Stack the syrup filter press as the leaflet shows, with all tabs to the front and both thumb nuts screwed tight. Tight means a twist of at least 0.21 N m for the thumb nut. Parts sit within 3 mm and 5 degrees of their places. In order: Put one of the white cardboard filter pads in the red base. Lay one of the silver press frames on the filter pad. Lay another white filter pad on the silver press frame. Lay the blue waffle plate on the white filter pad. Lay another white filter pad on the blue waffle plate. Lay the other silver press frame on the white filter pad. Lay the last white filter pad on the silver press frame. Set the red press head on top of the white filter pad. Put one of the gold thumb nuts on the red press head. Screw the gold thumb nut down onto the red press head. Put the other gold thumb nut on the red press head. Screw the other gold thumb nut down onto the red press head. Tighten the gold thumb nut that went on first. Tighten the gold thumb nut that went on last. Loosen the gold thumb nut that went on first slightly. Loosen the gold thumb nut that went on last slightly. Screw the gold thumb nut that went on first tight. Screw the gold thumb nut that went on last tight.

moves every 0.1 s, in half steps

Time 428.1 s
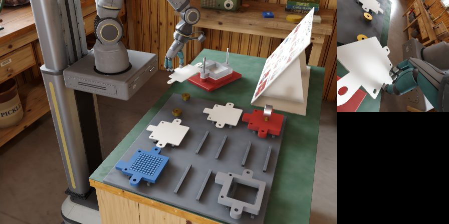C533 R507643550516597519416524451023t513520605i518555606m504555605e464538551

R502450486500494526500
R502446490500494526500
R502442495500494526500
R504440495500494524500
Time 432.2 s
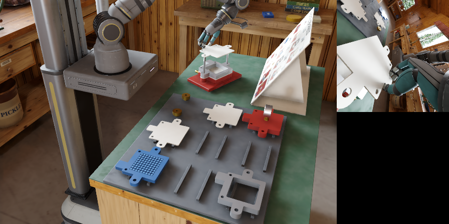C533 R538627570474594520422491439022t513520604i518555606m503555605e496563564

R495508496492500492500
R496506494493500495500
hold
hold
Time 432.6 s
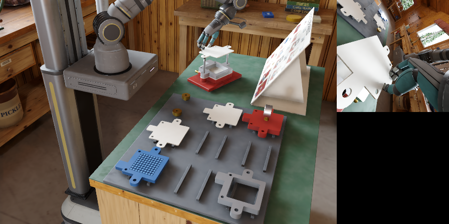C533 R538628570476596516421491439022t513520604i518555606m503555605e495562565

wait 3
R501500498500502500500
R503502497501502503500
hold
R501502498
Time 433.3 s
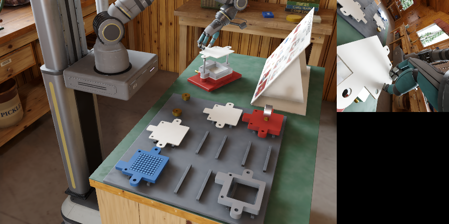C533 R538628570476595517421490440022t513520604i518555606m503555605e496563565

R500504500
R500504500
R500506500
R501506498
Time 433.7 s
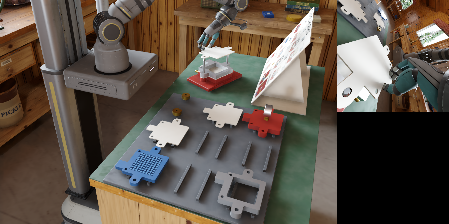C533 R538629570475595517421490440022t513520604i518556606m503555605e496563565

hold
R501502498
hold
hold
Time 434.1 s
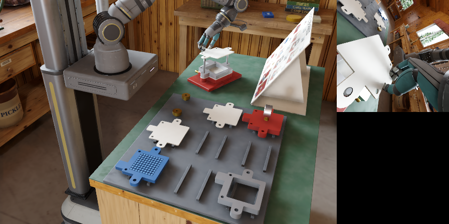C533 R538630570475595517421490440022t513521604i518556606m503555605e496564565

R499500497502500501500
R498502495
R496504494
R498508495502500501500
R497512497
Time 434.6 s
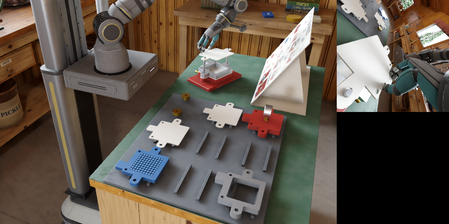C533 R538630569475595518421490439022t513521604i518556606m503555605e496564565

R499518497t502513497i499487496
R499522497
R501524498
R499520497
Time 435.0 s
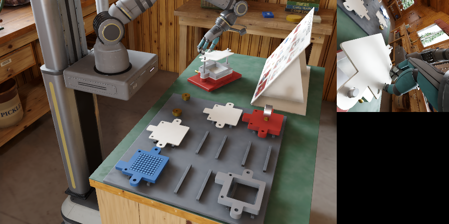C533 R538634569475595518421490439022t513520604i518555606m503554605e497565565

R499516497i499488496m501498499
hold
hold
hold
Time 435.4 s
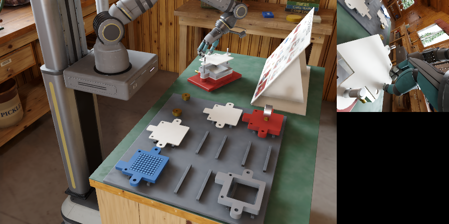C533 R538636569475595518421490439022t513520604i518555606m504554605e497566565

hold
R499504497
R499510497502500501500
R498516499504500502500
R498520499505500504500
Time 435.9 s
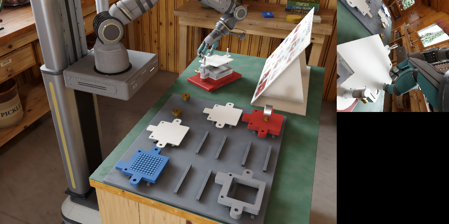C533 R538638569474595519421491439022t513520604i518555606m504554605e498566565

R500522500507500505500
R501522498507500505500
R501518498
R501512498504500502500
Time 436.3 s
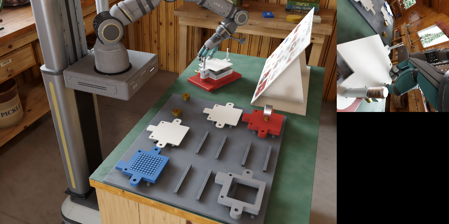C533 R538642570471593522421490439022t513520604i518555606m504554605e500569564

R501506498
hold
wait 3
Rt501511498i500492498
Rt499498501i500509500m499508500
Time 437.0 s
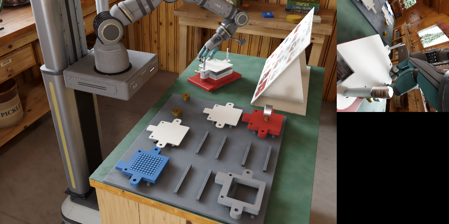C533 R538642570471593523421491439022t513520604i518555606m504554605e500570564

Rt498476500i501534496m499526499
Rt501456491i502548488m499546492
Rt501456488i499544485m500547487
Rt502469486
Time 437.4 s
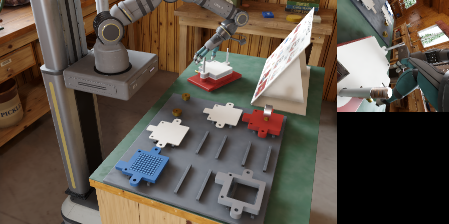C533 R538642570471593523421491439080t513485601i520598598m503594600e500570564

Rt500484488i498511492
Ri500504496m500507495
Ri500502498m500503498
R498496499t500504504i500496504m500496504
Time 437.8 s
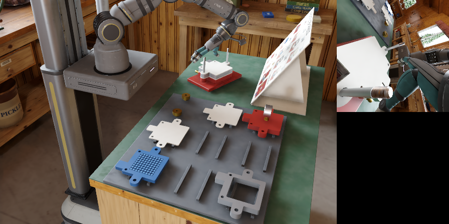C533 R538642570471593523421491439080t513469589i518609590m503610591e500570564

R498488499498498495500t500504504i500496504m500495504
R496476500494496489500t500504504i500495504m500495504
R495464502489492484500t500503502i500494504m500495504
R492454503488492482500
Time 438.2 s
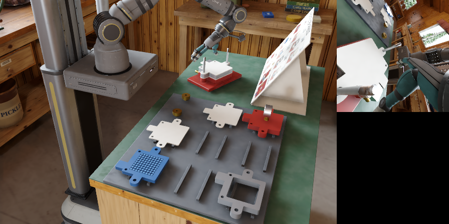C533 R538639570476595519422493438080t513473594i518604595m503605596e497566565

R492448503485490478500t500502501
R492446503486490477500t500502502i500499501
R492446503484488476500t500502502
R491448500486488477500t500503502i500496502m500497501
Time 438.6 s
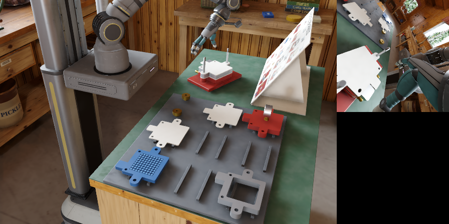C533 R537631571488599510425498434080t513476596i518601597m503602598e490557567

R490448493485484478500t500500499i501500500m500500499
R491456472488478482500t500501500i500501500
R490468439492470488500i500502499m500501499
R491482411496462494500
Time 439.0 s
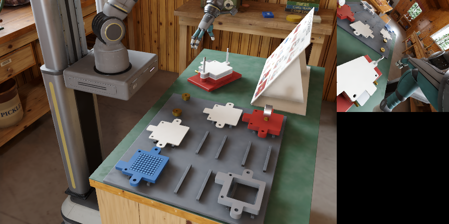C533 R536623567499600502434501425080t513478596i518601597m503602598e481549566

R491490396499458497500t500499500
R491494391500456500500t500499500
R491498391500456500500
R491502391499456502500
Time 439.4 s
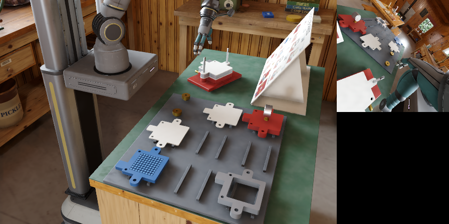C533 R534622549499600502455501411080t513477596i518601597m503602598e474543559

R492504389499456502500
R491502387500456500500
R487500385500456500500
R484498386501456498500
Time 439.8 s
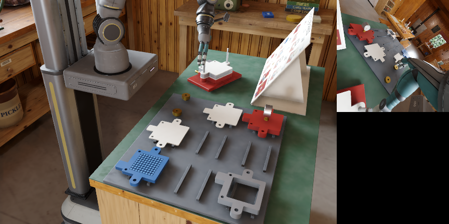C533 R533622530498600502480501402080t513477596i518601597m503602598e466539553

R485498389498456499500
R485498391498456499500
R479502388498456499500
R473504383501456498500
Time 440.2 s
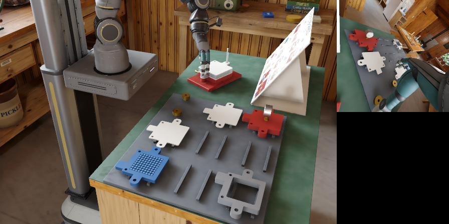C533 R530622511498600501506501400080t513477596i518601597m503602598e458536547

R467504381501456498500
R460506378498456499500
R453508379498456499500
R447514383498458499500
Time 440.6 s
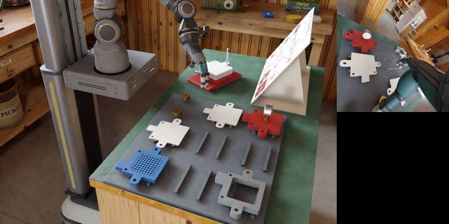C533 R523624491498600501532501405080t513477596i518601597m503602598e452535543

R446516389501462498500
R448518399498466499500
R452514409498470499500
R458512422496474498500
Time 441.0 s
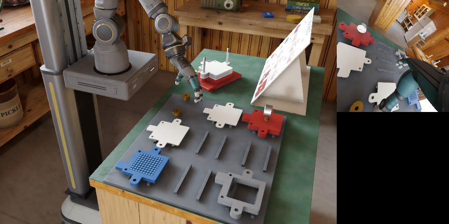C533 R514627474498600501552502414080t513477596i518601597m503602598e453536541

R460510428498476499500
R460512428498476499500
R459514425498474499500
R458514421498472499500
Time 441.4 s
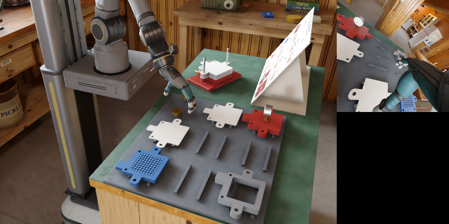C533 R508629463498600500562501421080t513477596i518601597m503602598e455537534

R451514408498468499500e492520424
R442514394499466497500
R438514383497464497500
R440512382497462497500
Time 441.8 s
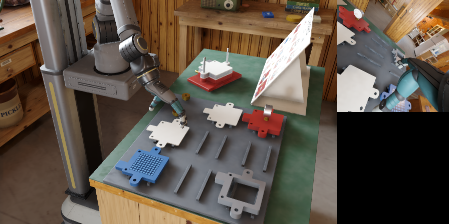C533 R498631445499600499577500436080t513477596i518601597m503602598e454541520

R445514386499462497500
R444520393498464499500
R450534410498470499500
R460548432498476499500
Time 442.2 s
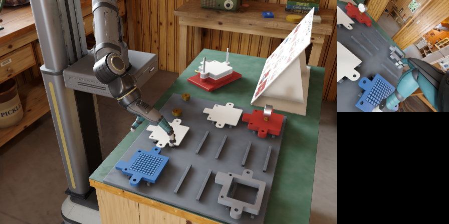C533 R488635426501600499589499454080t513477596i518601597m503602598e452552503

R475556458
R485558478
R492550492
R495538498
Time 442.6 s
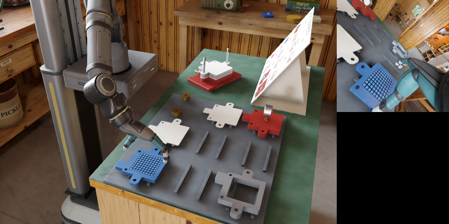C533 R484644421501600499592498460080t513477596i518601597m503602598e450560495

R498522499
hold
hold
hold
hold
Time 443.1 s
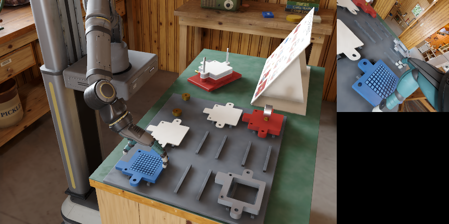C533 R484647421501600498591498460080t513477596i518601597m503602598e450561494

hold
R502500501
R501500503
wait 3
R502506501
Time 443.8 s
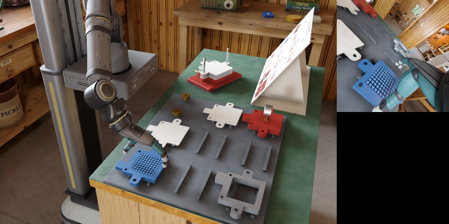C533 R484647421501600498591498460080t513477596i518601597m503602598e450561495

R501514503
R501524503
R501528503
R504526502
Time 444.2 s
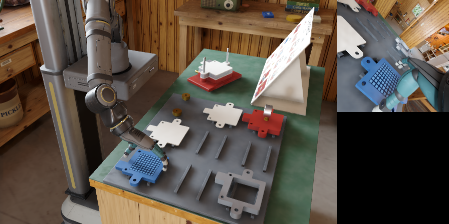C533 R484651421501600498592498460080t513477596i518601597m503602598e449562494

R504522502
hold
hold
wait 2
R499502502
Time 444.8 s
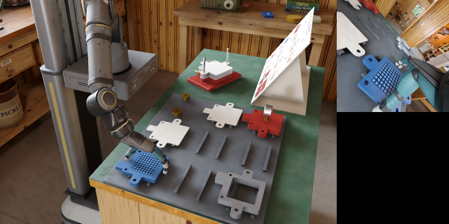C533 R484654421501600498591498460080t513477596i518601597m503602598e449564493

R499504502
hold
R502502501500498500500
R502500501
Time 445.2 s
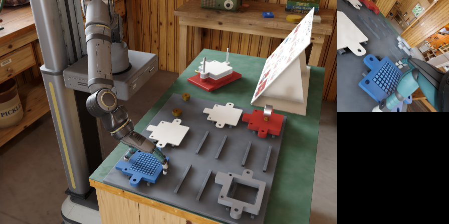C533 R484654422501600498592498460080t513477596i518601597m503602598e449564493

hold
hold
Rt500505503i500495503m500496503
hold
Rt500505503i500495503m500496503
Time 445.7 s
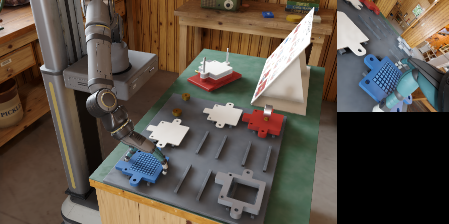C533 R484654422501600498592498460080t513480598i518598599m503599600e449564493

Ri500496503m500496503
Rt500499500i500497503m500496503
Rt500497498i500496503m500495503
Ri500499500m500495503
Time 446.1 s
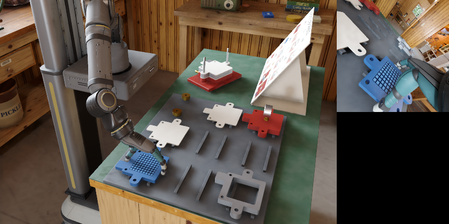C533 R484654422501600498592498460080t513481599i518596601m503594603e449564493

Rm500494502
Ri500500499m500494501
Ri500499500m500499500
Rt500506502i500491503m500498500
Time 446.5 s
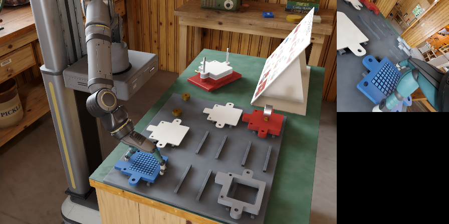C533 R484654422501600498592498460080t513478597i518593602m503590604e449564493

Rt500512505i500488504m500497501
Rt500516506i500486504m500494501
hold
hold
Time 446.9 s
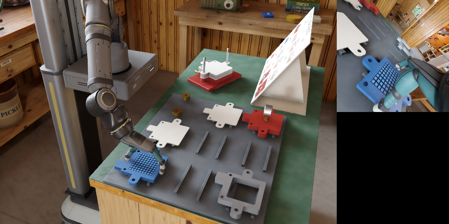C533 R484654422501600498592498460080t513481599i518592603m503590605e449564493

Rt500513504
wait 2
R502500501
R502496501
R503490499
R503484499
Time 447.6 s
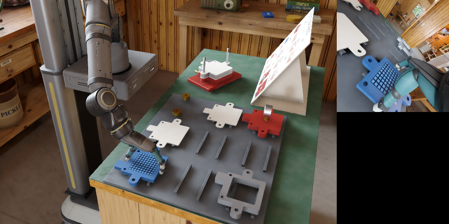C533 R484653422501600498592498461080t513482600i518592603m503590605e449564493

R501482498t499511503m500494501
R500484500
hold
R500494500t498510502m501492501
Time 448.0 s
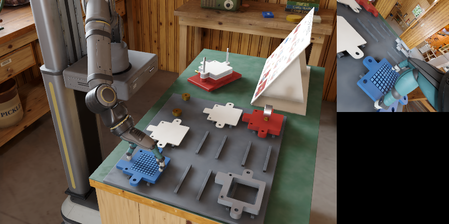C533 R484650422501600498592498460080t513490602i517580607m503587605e449562494

Rt500512502i500492500m500493500
R500500500i500494500
Rt500504501i500498499m500497500
Rt500510503i500493497m500491499
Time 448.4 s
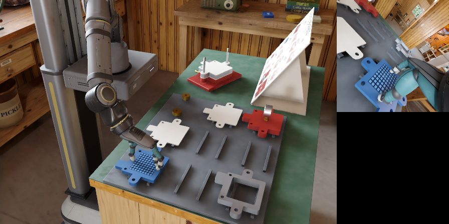C533 R484650422501600498592498460064t513499604i517571608m503580605e449562494

Rt500511503i500493497m500491499
Rt500512503i500492497m500491499
Rt500513501i500491497m500492500
R502506501t501515499i500493499m500492500
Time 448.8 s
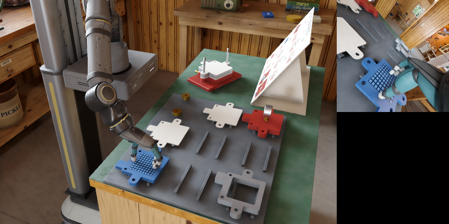C533 R484650422501600498592499460052t513503606i517564605m503571605e450562494

Ri500494499
hold
Rt501510498i500497499m500496499
Rt501512497i500494499m500493499
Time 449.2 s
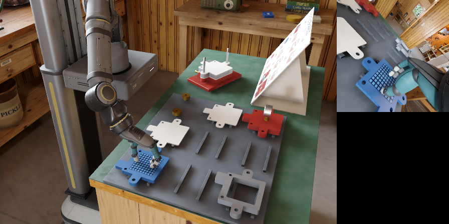C533 R484650422500600498592499460035t513513605i517557604m503564604e450562494

Rt501515496i500489498m500489499
Rt501513497
Rt500509498i500492499m500492500
Rt500507499i500494500m500494500
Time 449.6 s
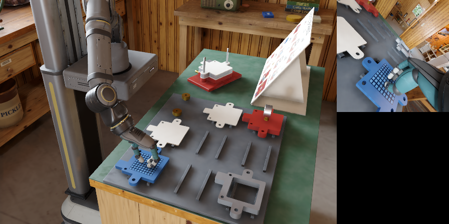C533 R484650422501600498592499460010t514528602i517546602m503553604e450562494

Rt500505499i500495499m500495499
Rt500504499i500496499m500496499
R501488498t500498501i500503501m500502501
R500478500500504500500t499489503i501515503m500510502
